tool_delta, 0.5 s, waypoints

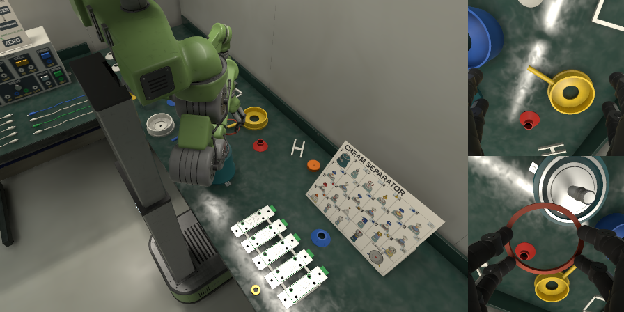R -41 859 887, 1 100 0, -91 1 42, 66, tips 19 -42 147, 18 41 146, -18 40 146, -18 -43 147. L -69 897 1204, 0 100 0, 59 0 81, 126, tips 18 74 147, 18 -74 147, -18 -74 147, -18 74 147. Base. Camera 1919, -2 77 64, 100 2 0

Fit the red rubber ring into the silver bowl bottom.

R547553500500500502485t500508499i500484498m500483497r500518498 L500500500 B500500500
